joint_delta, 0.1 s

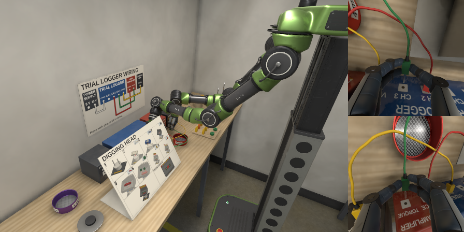R joints -24 29 65 -24 -99 -64, 615 -3 63, 11 27 -96, 3 96 27, 10, tips 0 -15 145, 12 12 146, -12 11 146. L joints -9 32 59 -40 -96 -88, 642 202 65, -5 0 -100, 6 100 0, 9, tips 0 13 144, 12 -13 146, -12 -14 145. Torso joints 732. Base. Camera 140 1046 766, 36 -81 -47, -91 -42 4

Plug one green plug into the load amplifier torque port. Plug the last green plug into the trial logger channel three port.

R501505492497504498490t500519492i500483492m500483492 L499500500498505506491t500475487i500525488m500524487 B500500500
